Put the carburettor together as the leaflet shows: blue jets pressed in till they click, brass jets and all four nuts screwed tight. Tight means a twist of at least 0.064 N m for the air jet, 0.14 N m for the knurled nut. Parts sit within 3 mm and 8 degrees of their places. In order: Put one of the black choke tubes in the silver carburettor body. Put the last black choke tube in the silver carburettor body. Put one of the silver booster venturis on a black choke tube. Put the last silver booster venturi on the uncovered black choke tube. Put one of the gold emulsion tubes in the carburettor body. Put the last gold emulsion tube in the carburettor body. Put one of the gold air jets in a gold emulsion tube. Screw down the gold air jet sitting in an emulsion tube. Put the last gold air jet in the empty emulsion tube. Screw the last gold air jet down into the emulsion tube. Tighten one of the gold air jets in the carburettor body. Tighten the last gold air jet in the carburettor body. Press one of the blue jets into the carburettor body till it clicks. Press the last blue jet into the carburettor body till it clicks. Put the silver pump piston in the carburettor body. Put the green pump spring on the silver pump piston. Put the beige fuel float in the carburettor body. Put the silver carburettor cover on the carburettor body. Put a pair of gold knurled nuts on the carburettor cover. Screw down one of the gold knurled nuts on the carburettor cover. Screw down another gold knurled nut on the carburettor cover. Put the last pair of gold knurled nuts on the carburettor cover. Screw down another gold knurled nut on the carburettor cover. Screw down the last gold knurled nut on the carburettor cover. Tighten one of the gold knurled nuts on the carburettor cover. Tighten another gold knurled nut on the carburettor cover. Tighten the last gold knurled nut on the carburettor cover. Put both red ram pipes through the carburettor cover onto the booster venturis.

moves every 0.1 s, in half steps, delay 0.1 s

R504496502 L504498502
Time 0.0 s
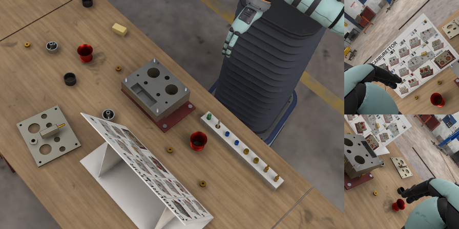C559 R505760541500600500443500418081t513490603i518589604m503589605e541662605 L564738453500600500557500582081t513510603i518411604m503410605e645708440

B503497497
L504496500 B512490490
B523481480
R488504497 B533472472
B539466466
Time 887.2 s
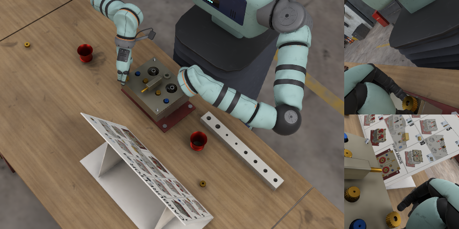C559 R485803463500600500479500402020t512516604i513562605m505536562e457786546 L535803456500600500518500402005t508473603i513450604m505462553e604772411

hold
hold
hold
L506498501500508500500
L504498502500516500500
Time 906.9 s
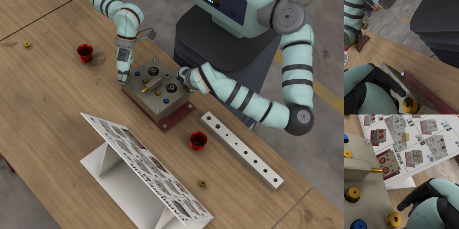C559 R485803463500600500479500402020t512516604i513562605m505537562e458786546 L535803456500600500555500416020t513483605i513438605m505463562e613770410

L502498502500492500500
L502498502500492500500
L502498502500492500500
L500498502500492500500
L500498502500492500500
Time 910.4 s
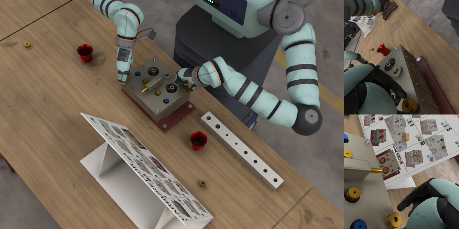C559 R485803463500600500479500402020t512516604i513562605m505537562e458786546 L535803456499600500584501446013t513478605i513442605m505463562e618769410

Lt500501500i500504500
Lt500501500i500504500
Li500504500
Li500504500
Li500505500
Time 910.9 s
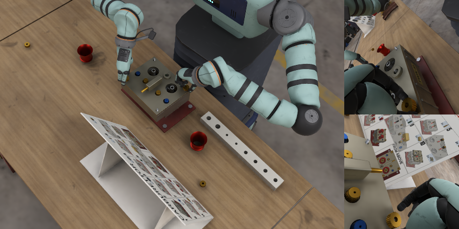C559 R485803463500600500479500402020t512516604i513562605m505537562e458786546 L535803456499600500584501446011t512479605i513448605m505463562e618769410

Li500505500
Lt501494499i501504499
Lt501487497i502510496m500500498
Lt502481494i503515493m500500497
hold
Lt500489497i501510497m500500497
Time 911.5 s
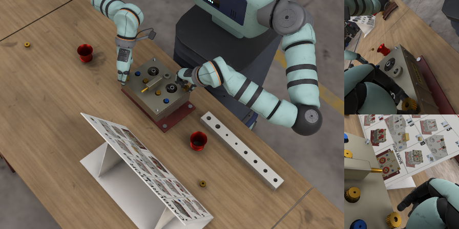C559 R485803463500600500479500402020t512516604i513562605m505537562e458786546 L535803456499600500584501446007t513476604i514450605m505463559e618769410

Lt500489497i501511496m500500497
L500496502t500486496i502514495
Lt500490498i502511497m500500497
hold
Lm500500498
Lt500489497m500500498
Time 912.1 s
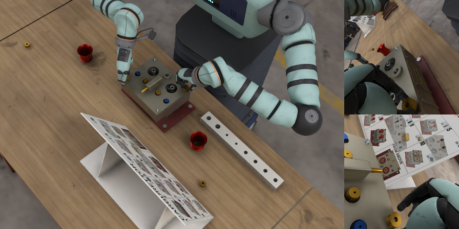C559 R485803463500600500479500402020t512516604i513562605m505537562e458786546 L535803456499600500584501446008t513477605i513450606m506463555e618769410

hold
hold
Lm500499498
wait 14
L500496502498508500500
L500496504500516500500
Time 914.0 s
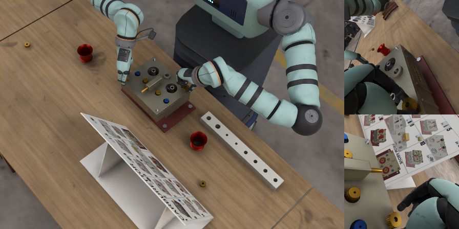C559 R485803463500600500479500402020t512516604i513562605m505537562e458786546 L535803456499600500583501444008t513477605i513450606m506462552e618769410

hold
hold
Lt500486496i502513495
Lt500485496
L502496502498502500500t501483495i503515494
L502498502498508500500t501481494i503517493e496508502
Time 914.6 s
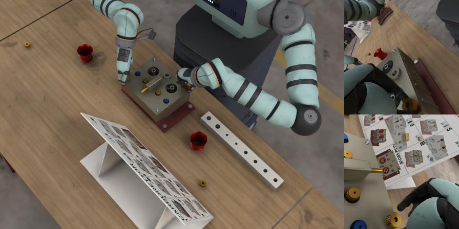C559 R485803463500600500479500402020t512516604i513562605m505537562e458786546 L535803456499600500580501439008t513477605i513450605m506462552e617769410

L502498502500514500500t502479493i504519492
Lt502478492i503521490
L502496504500504500500
hold
Lt503478492i504521490
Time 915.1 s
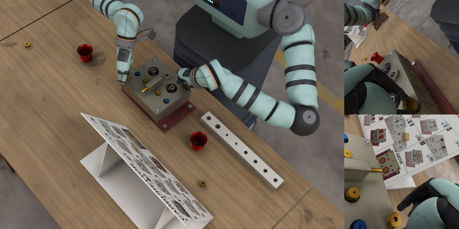C559 R485803463500600500479500402020t512516604i513562605m505537562e458786546 L535803456499600500575501434006t512475604i514450605m506462552e617770410

L504498504500502500500
L505498506500508500500
L503496506500514500500
L502498504500510500500
hold
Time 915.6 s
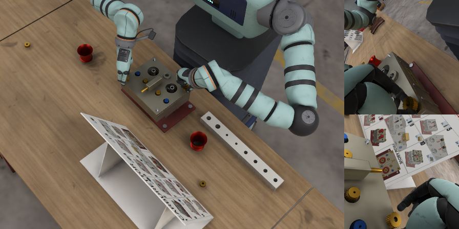C559 R485803463500600500479500402020t512516604i513562605m505537562e458786546 L535803456499600500571501430006t513475604i513451605m506462552e616770410

L505496506
hold
L505498506500502500500
L505498506500508500500
L502498504500514500500
L502498504500512500500
hold
